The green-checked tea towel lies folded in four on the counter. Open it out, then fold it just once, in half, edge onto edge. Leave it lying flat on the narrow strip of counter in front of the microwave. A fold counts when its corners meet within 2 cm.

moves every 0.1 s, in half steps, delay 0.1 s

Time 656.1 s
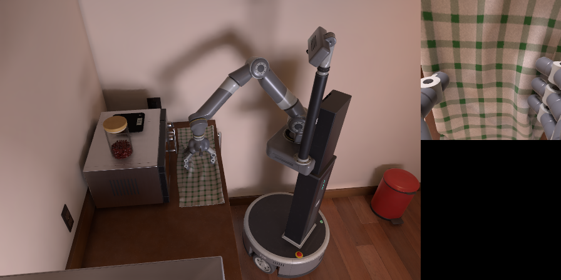C540 R478810564500600499401500488115t500430676i530568678m500568678r470569678e553689606

R501512503
R500512500
R500510500
R500506500
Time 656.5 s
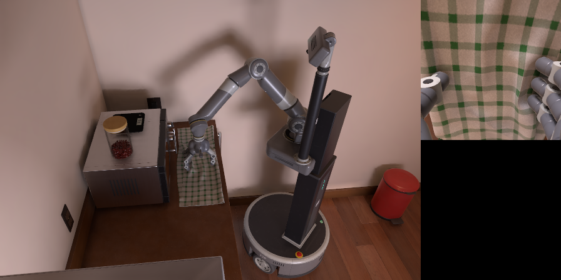C540 R478813564500600499401500488115t500430676i530568678m500568678r470569678e552689606

R500506500
R500504500
R502504501
R502506501r500499500
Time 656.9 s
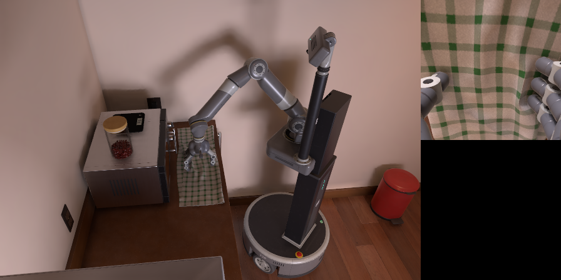C540 R478814564500600499401500488115t500430676i530568678m500568678r470569678e552690605

R502508501
R500500500500500500500m500499500
hold
hold
hold
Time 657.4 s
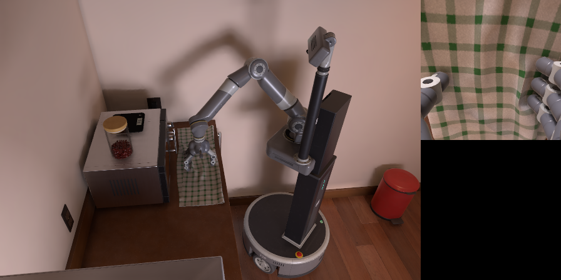C540 R478814564500600499401500488115t500430676i530568678m500568678r470568678e552690606

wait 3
R501502503501500498500t500500499
R501504503
R500506500500500500500i500499501
Rm500500501
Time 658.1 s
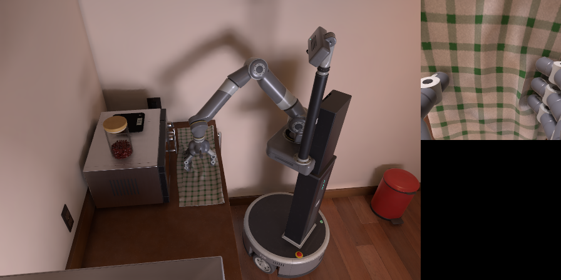C540 R478814564500600499401500488115t500430676i530568678m500568678r470568678e552690605

Rt500500501
R502506501
R502508501
Rt500499501i500501500r500501500
R500508500m500501500
Rt500498500i500502500m500502500r500502500
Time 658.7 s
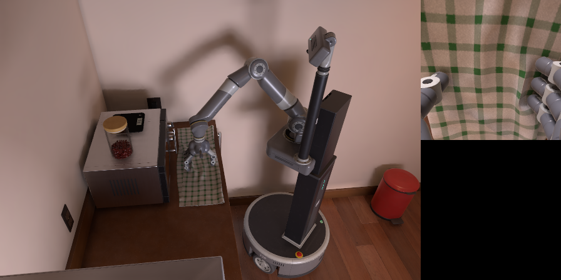C540 R478814564500600499401499488116t500429676i530568678m500569679r470568678e552690606

R497508501t500498500i500503500r500503500
Rt500498500i500503500m500502500r500503500
R497506501t500497500i500504500m500503499r500504500
R497506501t500497500i500504500m500503499
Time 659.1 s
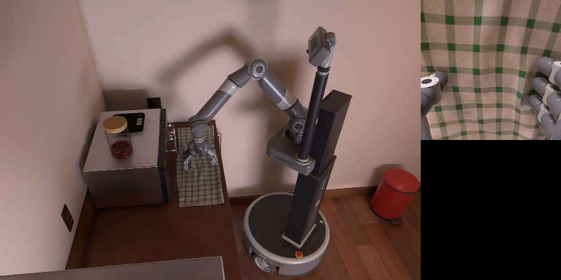C540 R477814564500600499401500488120t500427676i530570678m500570679r470570678e551690606

R497508501t500496499i500505499m500504499r500504499
R497508501m500502500r500503500
R497506501t500495499i500506499m500502500r500505499
R497506501m500500501r500503500
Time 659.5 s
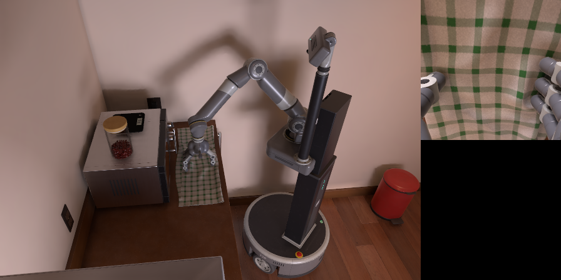C540 R477814564500600499401500488126t500425676i530573678m500574678r470574678e551690606

R497508501t500495500i500506500m500502500r500504500
Ri500504500m500501500
R498506499t500495500i500505500m500504500r500504500
R498508499
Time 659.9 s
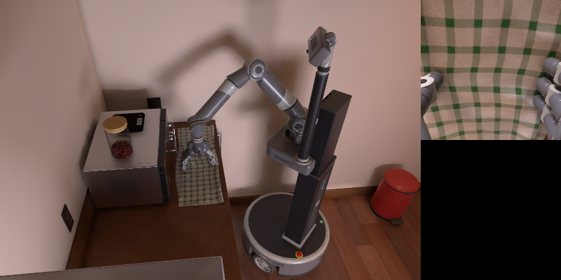C540 R476814564500600499401500488130t500421676i530578678m500575678r470577678e550691605

R497508501t500494499i500505500m500505500r500504500
Rm500504500r500504500
R497506501t500494499i500505500m500505500r500504500
R496506500t500494499i500505499m500505499r500505499
Rt500494499i500505499m500504499
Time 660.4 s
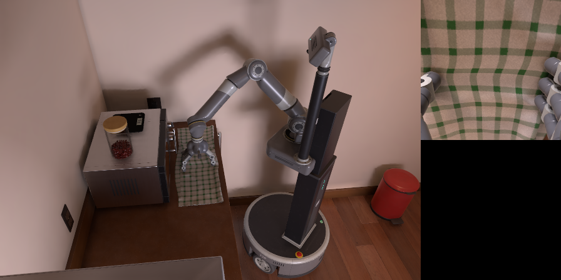C540 R476814564500600499401500488137t500418675i530580678m500579678r470580678e550691605

R498508499t500495499i500504499m500505499r500505499
R498506499t500496500
R498506499i500504499m500504500r500504500
R496508498t500498500
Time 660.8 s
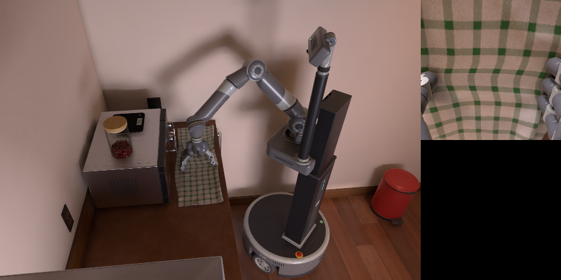C540 R475814564500600499401500488146t500414675i530583678m500584678r470584678e550691605

R498508499t500500501m500499500
Rm500498501r500499500
R500506500t500503502i500499501
Rt500509502i500495501m500496501r500496501
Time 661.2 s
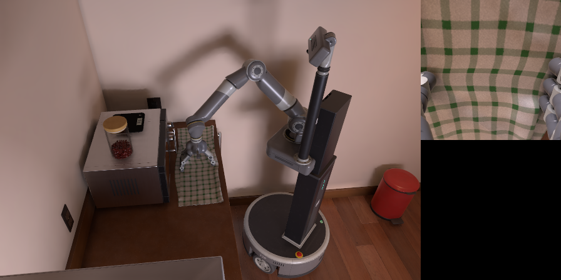C540 R474814564500600499401500488150t500412675i530586677m500585678r470586678e549692605

Rt500513503i500492502m500494502r500494502
R500508500t500515503i500491502m500493502r500493502
hold
Rt500509502i500496501
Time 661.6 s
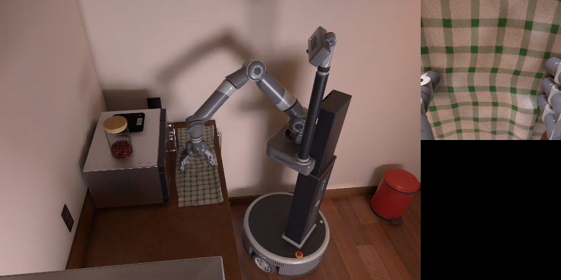C540 R474814564500600499401500488141t500418677i530581679m500582679r470582679e549692605

Rt500504501i500498500m500498500r500499500
Rt500502500i500499500m500499500
R500500500500500500500
R500502500t500501500
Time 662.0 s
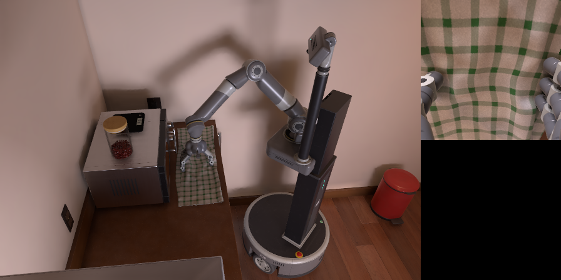C540 R474813564501600499401501488136t500421677i530579679m500581679r470580679e549692605

R500506500t500499500
R502502501r500501500
R503496499t500498499i500500499m500500499
R503488499t500498499r500501499
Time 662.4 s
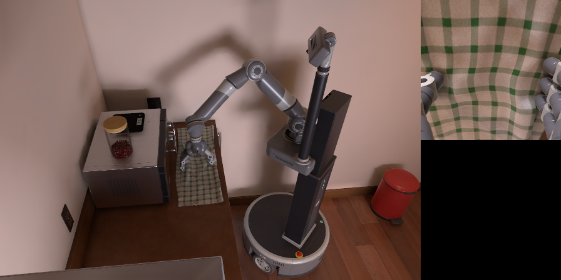C540 R474813564500600499401500488136t500421677i530579679m500580679r470581679e549692605

R503482499
R501478498498502499500t500494499i500505500m500503500r500502499
R500478500m500503500
R499508502502498501500
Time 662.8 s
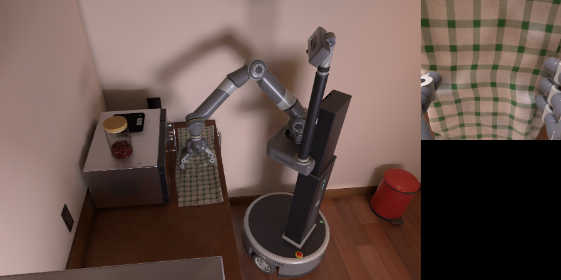C540 R474809563501600499401501489141t500418676i530581678m500582678r470582678e551690605

R502518501502498501500
hold
R500498500
hold
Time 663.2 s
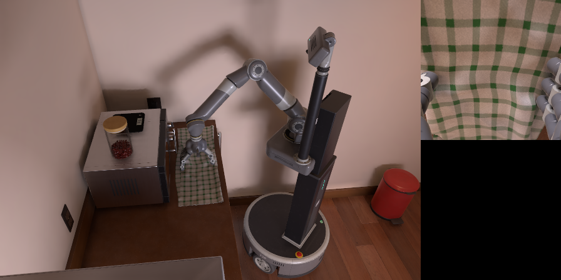C540 R474811564500600499401500488145t500415676i530583678m500583678r470583678e551691605

R500496500t500501500i500499500m500499500r500499500
R504490502
R507482504
R509476505
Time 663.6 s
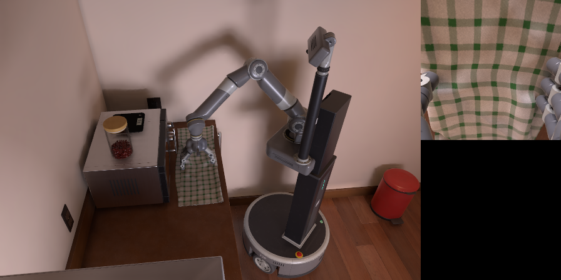C540 R475810564500600499401500488143t500416676i530582678m500582678r470582678e551690605

R511472506t500505500i500495500m500495500r500496500
R511472506
R506478510498502499500r500495500
R499482520t500503500i500496500m500496500r500495500
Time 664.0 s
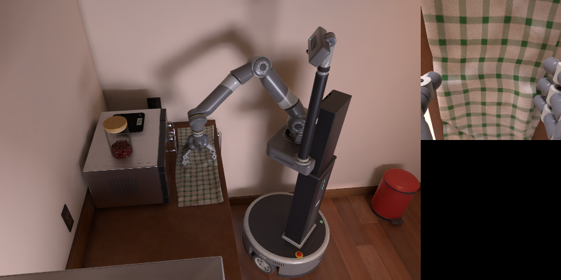C540 R477804565500600499401500488136t500419676i530578678m500578678r470578678e555687605

R496486534t500509500i500491500m500496500r500495500
R495486549t500509500i500496500m500496500r500495500
R495486563t500509500i500491500m500490500r500489500
R493488575t500507500i500496500m500489500r500495500
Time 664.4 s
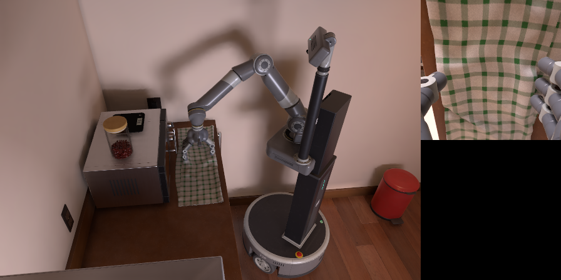C540 R476801572500600499401500489124t500426676i530571678m500574678r470573678e558685608

R492492581t500506500i500489500m500489500r500490500
R493492584t500506500i500496500m500495500r500495500
R493492584t500507500i500490500m500491500r500488500
R492498581t500507500i500496500m500495500r500495500
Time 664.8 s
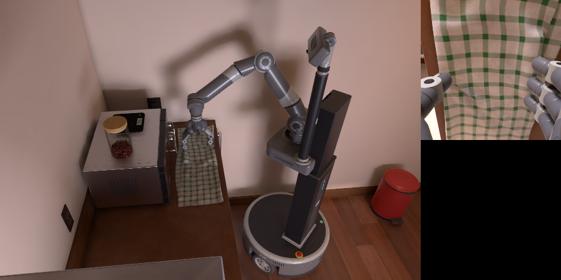C540 R474798591500600498401500489105t500434676i530563678m500562678r470562678e561684614

R488502575t500508500i500489500m500489500r500489500
R484504566t500508500i500490500m500495500r500495500
R480502564t500508500i500488500m500489500r500488500
R475502566t500508500i500495500m500495500r500495500
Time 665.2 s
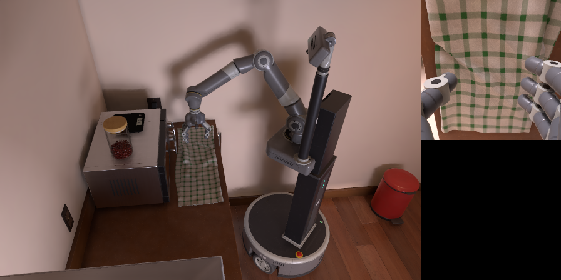C540 R472799606501600498401500489089t500441676i530554678m500553678r470553678e561685620

R468504567t500508500i500491500m500489500r500489500
R464504560t500510500i500495500m500495500r500495500
R462504557t500511500i500495500m500495500r500495500e477530527
R461502554502500501500t500505500i500495500m500496500r500496500
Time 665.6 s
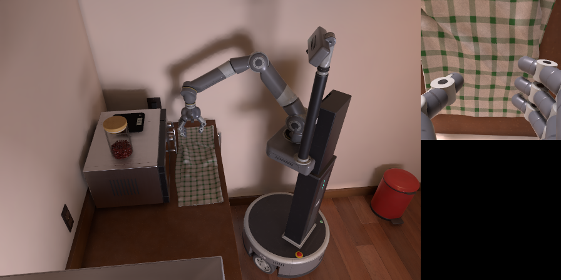C540 R464799621501600498401501489069t500451676i530544678m500544678r470543678e558690625

R465504550t500505500m500496500
R470508541i500498500m500498500r500498500
R474508536i500499500m500498500r500499500
R478508534t500504499i500497499m500497499r500497499
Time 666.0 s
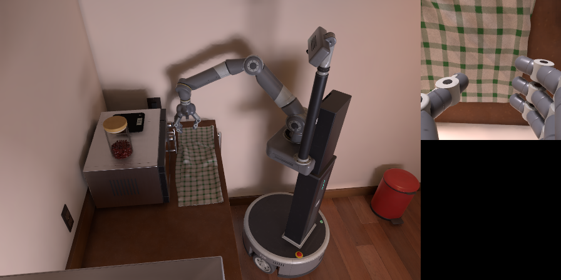C540 R457801632501600499401501489060t500457676i530540678m500540678r470540678e552697630

R481510533t500501500i500499500m500499500r500499500
R480514530
R480514526
R482514522
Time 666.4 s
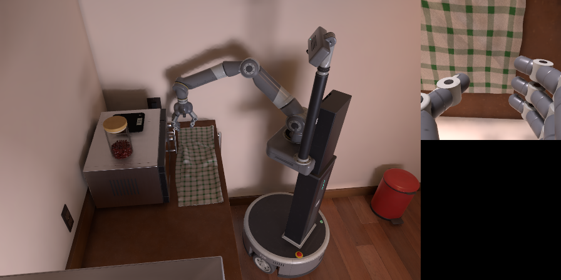C540 R452803639501600499401501489058t500458676i530539678m500539678r470539678e548703632

R486510518
R491508513
R494506508
hold
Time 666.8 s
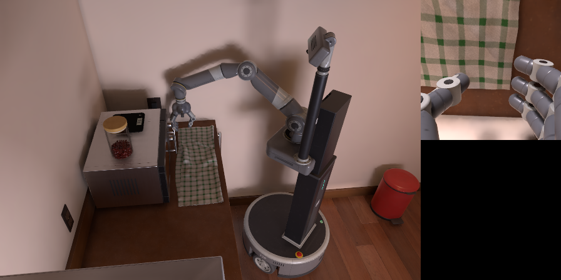C540 R450805642501600499401501489058t500458676i530539678m500539678r470539678e545707634

hold
hold
hold
R500506500
R500512500
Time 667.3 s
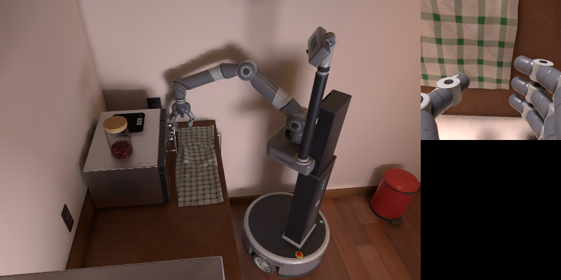C540 R449806643500600499401500489058t500458676i530539678m500539678r470539678e545707634

R503518499
R503520499
R503520499
R500516500
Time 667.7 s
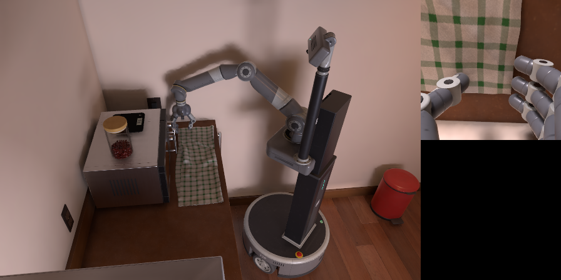C540 R450810642500600499401500489058t500458676i530539678m500539678r470539678e544708634

R500508500
hold
hold
hold
R500506500
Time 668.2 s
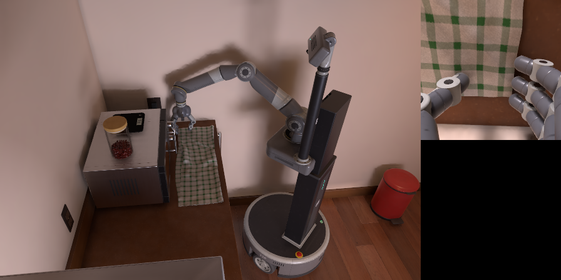C540 R450811642500600499401500489058t500458676i530539678m500539678r470539678e544709634

R501510498
R501512498
R500510500
R500508500
